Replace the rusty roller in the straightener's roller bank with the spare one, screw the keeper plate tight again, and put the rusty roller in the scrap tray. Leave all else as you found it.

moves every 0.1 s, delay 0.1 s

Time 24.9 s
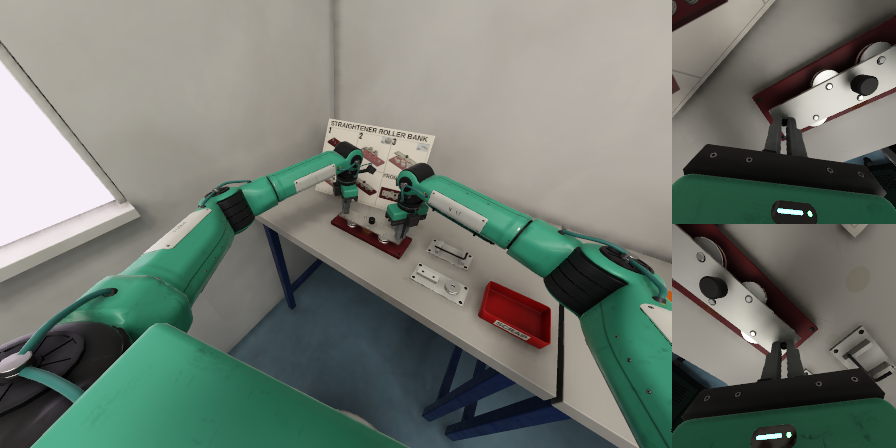C543 R553633375501600500588499547009e603577296 L510633408500600500544500410008e436586351

R499499499500441500500 L501498498501442499500
R498499499500441501500 L501498498501442499500
R498499499500441501500 L501498498500441499500
R498499499500441501500 L502498498500441499500
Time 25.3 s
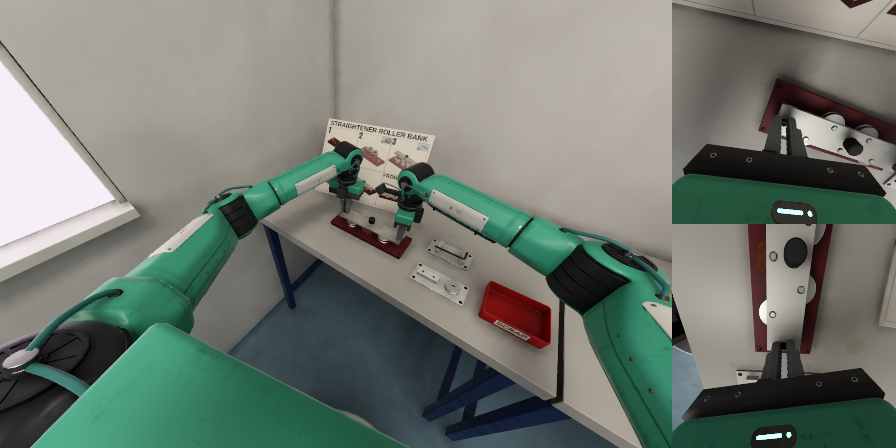C543 R553633376500600500521500598009e603575297 L510633408500600500597500476008e437590350

R498499498501441500500 L502498498500442499500
R498499498501442500500 L502498498501442499500
R498499498500441501500 L502498498501441499500e510512496
R498499498499441501500 L502498498500442499500
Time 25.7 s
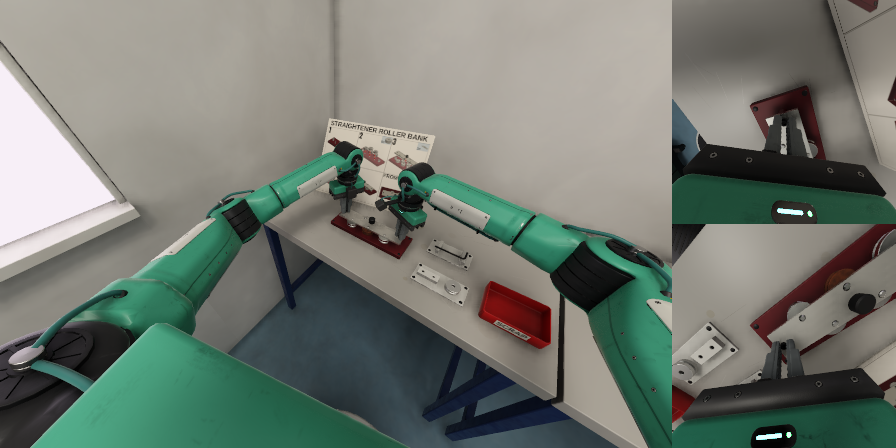C543 R553633376500600500430500572009e603573297 L510633408500600500574500568008e439594348

R498499497500441500500 L502498498500442499500
R498499497500441500500 L502498498501441499500
R499499497500443500500 L502497499501443499500
R499499497500453500500 L502497499501453499500
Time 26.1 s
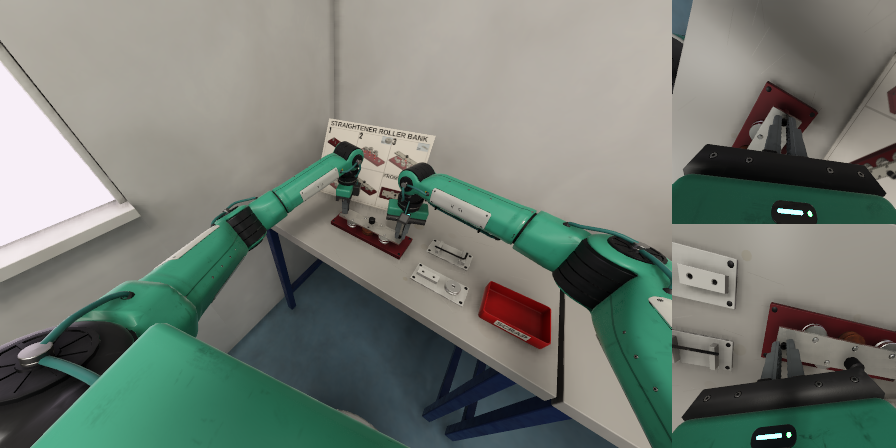C543 R553633376500600500400500493009e604571297 L510633408499600500497500600008e442598347

R499499497500464500500 L502497499501464499500
R499499497499480500500 L502497499501480499500
R499499497499493500500
R499499497500499500500
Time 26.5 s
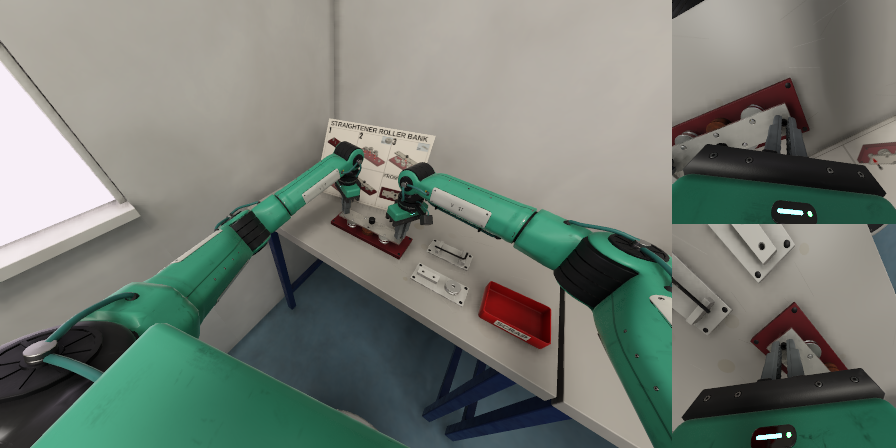C543 R553633376500600500408500461009e603571297 L510633408499600500464500593008e443600346

L502497499500500499500
hold
hold
R501499498500500500500 L500498498500500500500
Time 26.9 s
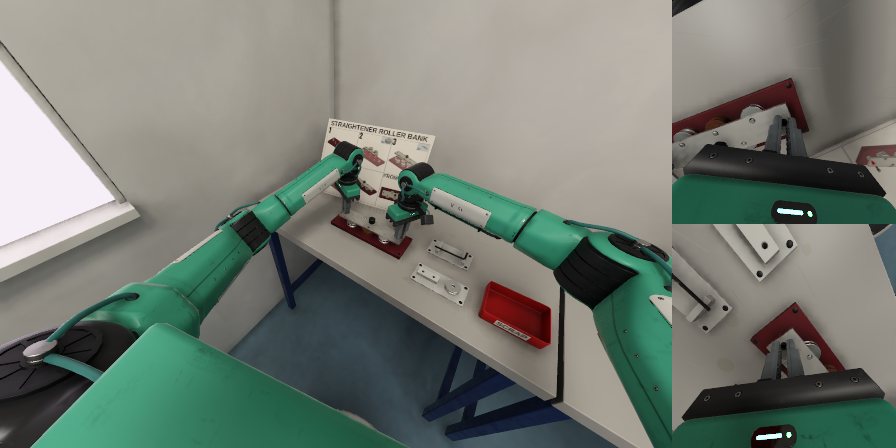C543 R553633376500600500408500460009e603571297 L510633408499600499463500593008e443600346

hold
hold
hold
R501499498500500500500
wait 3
R500499498500502500510 L500498498500502500510
R500499498500512500507 L501498498501512500508
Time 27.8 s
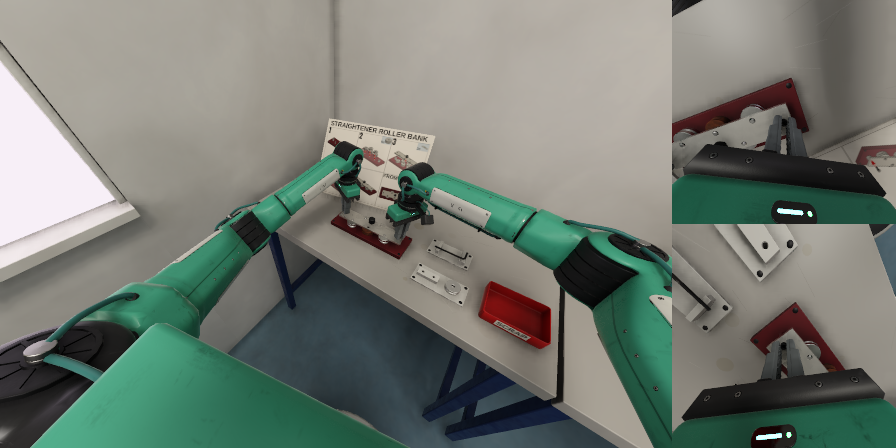C543 R553633376500600500408500460010e603571297 L510633408500600499463500593008e443600346

R499499498499524500500 L502498499501524500500
R499499498499539500500 L501498499500539500500
R500499498500551500500 L500499499499551500500
R500499498500557500500 L500499499500557500500
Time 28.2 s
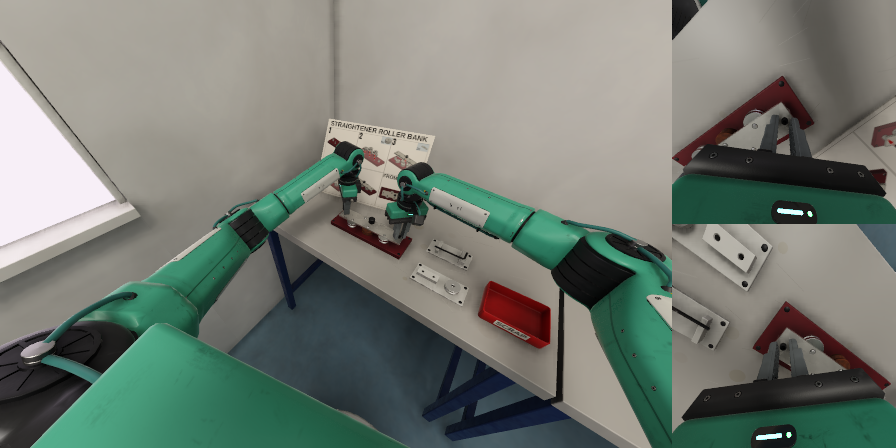C543 R553633376500600499400500503016e603572297 L510633408500600500507500600016e441597347

R500499499500559501500 L501499499500558500500
R500499499500559500500 L500499499500559501500
R501499499500559500500 L500499499500559501500
R500499499500558500500 L500498498500559500500
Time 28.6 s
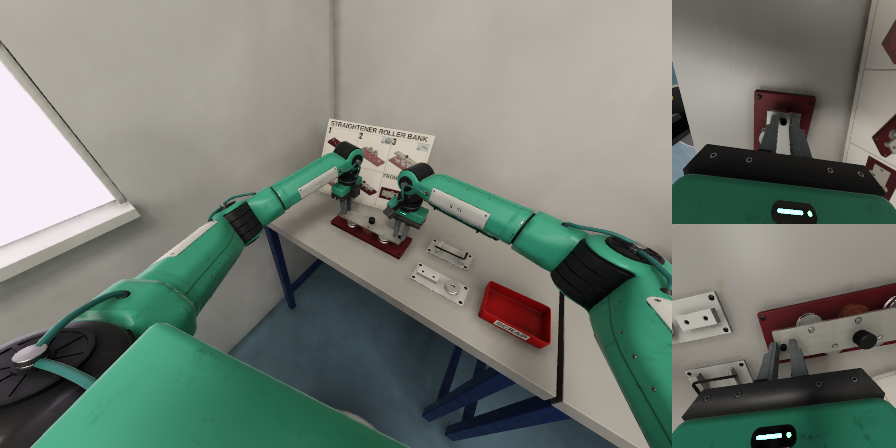C543 R553633376500600500438500578016e603573297 L510633408500600500580500559016e439592349

R501499499500559500500 L500499498500558500500e500494502
R500498498500559500500 L500498499500558500500
R500498498500559500500 L500499498500559501500
R501499499500558500500 L500499499500559501500
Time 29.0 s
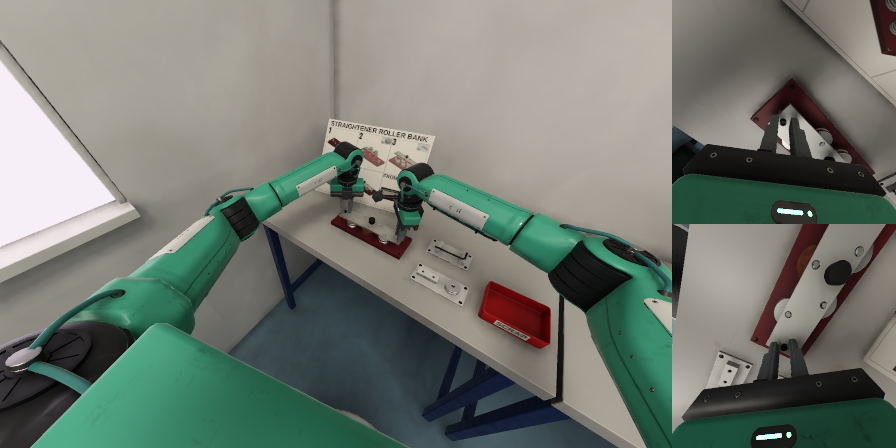C543 R553633376500600500521500598016e603574297 L510633408500600500597500477016e437589350

R501500499500558500500 L501499499499559500500
R500500498500559500500 L500498499500558500500
R500499498500559500500e497508500 L500499498500558500500
R500498499501559500500 L500498498500559500500
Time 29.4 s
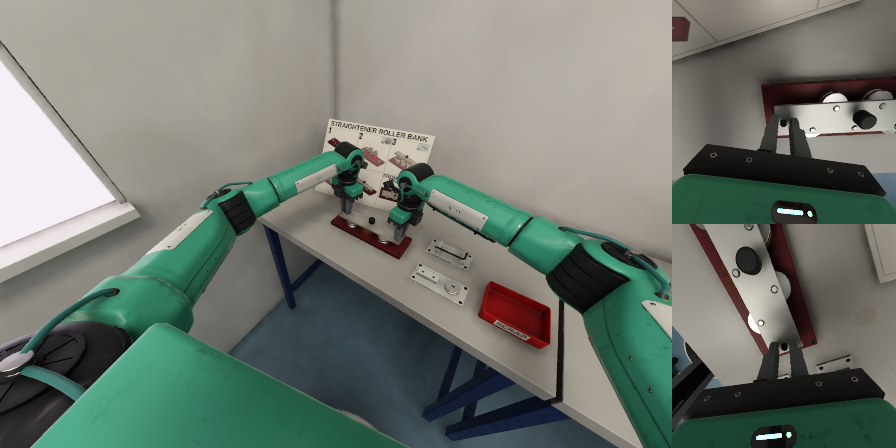C543 R553634375500600500588500547016e603576297 L510633408500600500545500411016e436585351

R500499499500558500500 L500498499500559501500
R501499499500558500500 L500499499500558501500
R501499498500559500500 L500499499500558500500
R500499498500559500500 L500499498499558500500e502498500
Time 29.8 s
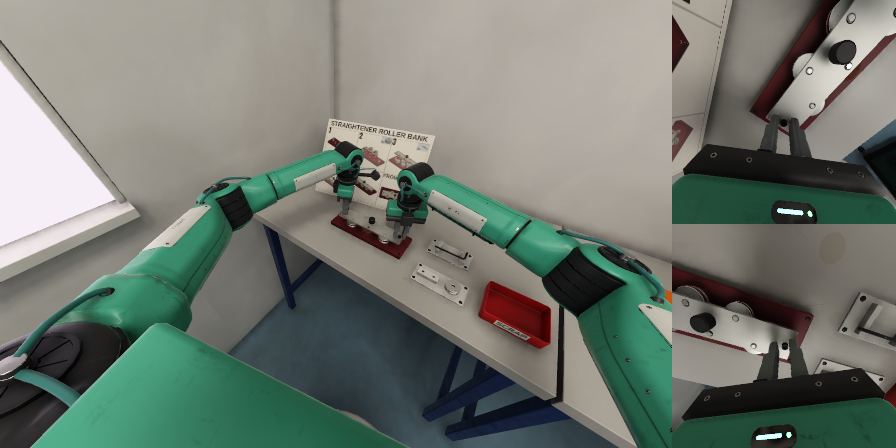C543 R553633376500600500588500453016e602578296 L510633408500600500451500413016e435582352

R500499499500559500500 L500499498499559501500
R500499499500558500500 L501499498500559501500
R501499498500557501500 L500498499500557500500
R501499498500548501500 L500498499500547500500
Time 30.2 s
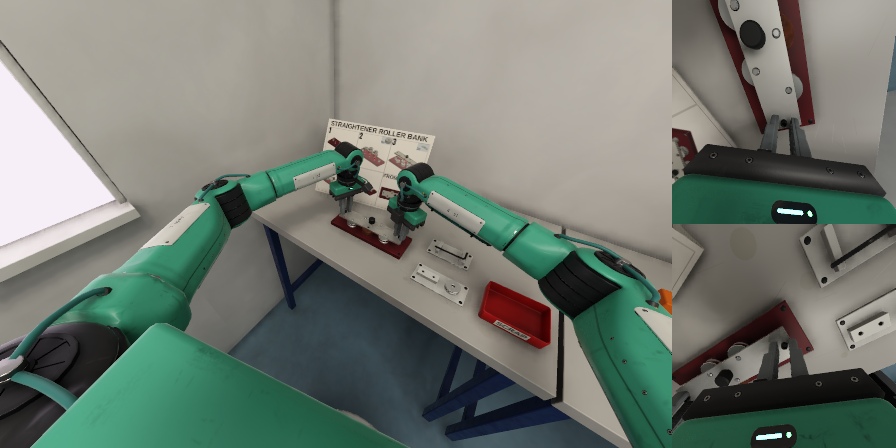C543 R553633376500600500532500405016e602581296 L510633408500600500404500471016e434580352

R501499499500536500500 L500499499500536500500
R500499499500519500500 L501499498500520500500
R500499499500506500500
hold
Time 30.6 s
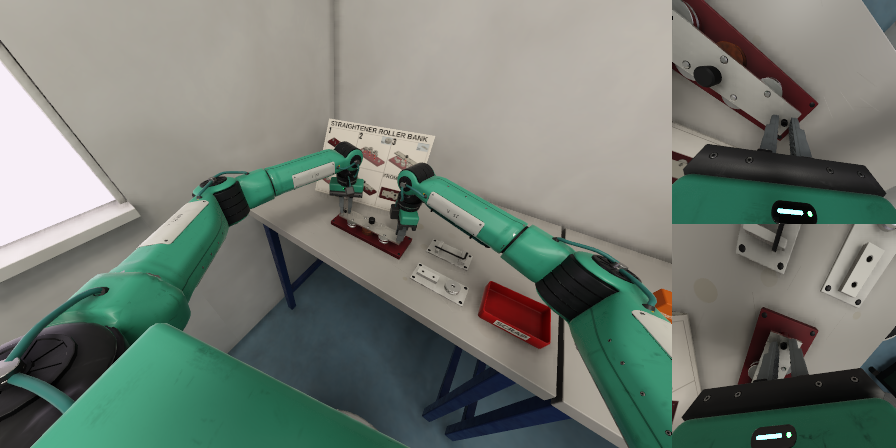C543 R553633376500600500488500401016e602582296 L510633408500600500401500515016e434579352

R500499498500500500500 L500499499
hold
hold
R501499499
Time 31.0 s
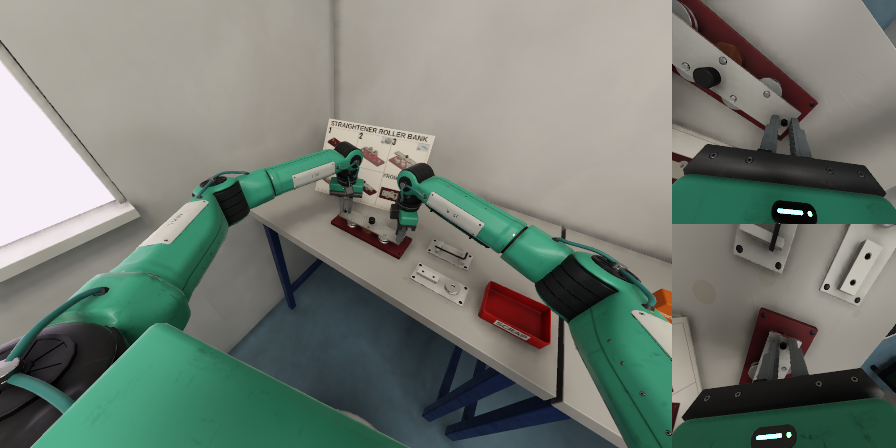C543 R553633376500600500488500401016e602582296 L510633408500600500401500515016e434579352

hold
R501498499500494500484 L500499498500494500484
R500498498500484500500 L500498498500484500500
R500499498500469500500 L501498499500470500500
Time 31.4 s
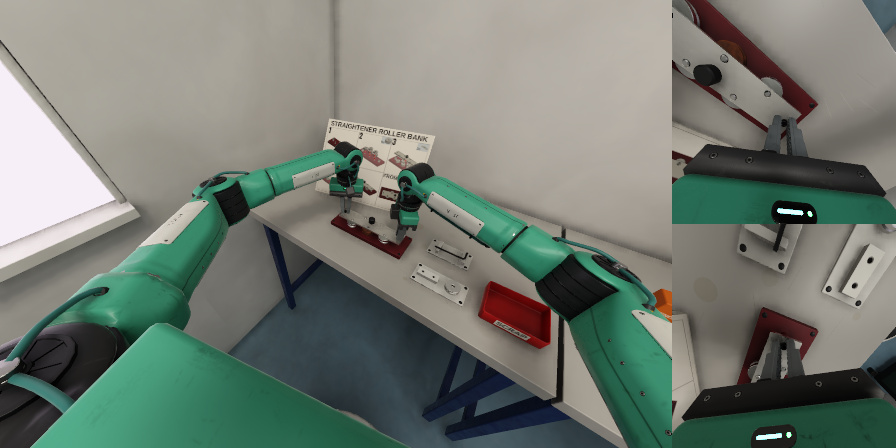C543 R553633376500600500499500400009e602581296 L510633408500600500400500504009e434579352

R500499498500454500500 L501498499500454500500
R500499498501445500500 L501498499501444500500
R500499499501442500500e499497501 L501498499501442500500
R500499499500441500500 L501498499501442499500
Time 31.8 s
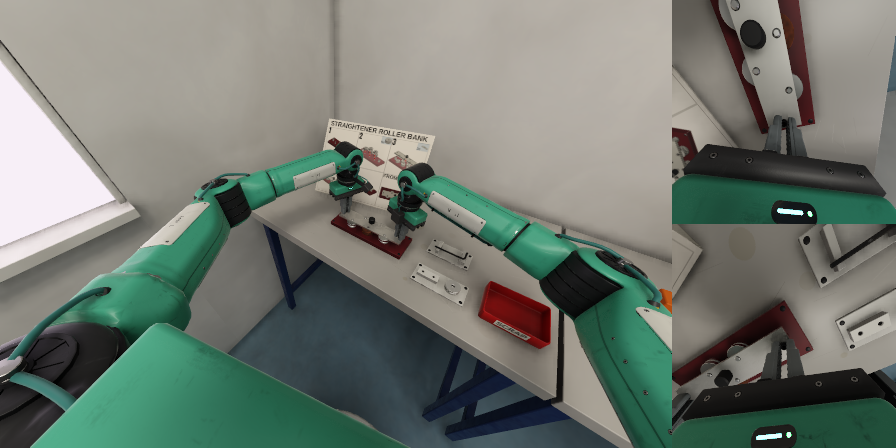C543 R553633376500600500568500427009e602579296 L510633408499600500425499434008e435581352

R500499499500441500500 L501498498501441499500e506509499
R500499499501441500500 L501498498501441499500
R500499499501442500500 L501498498500442499500
R499499499501442500500 L501498498500442499500
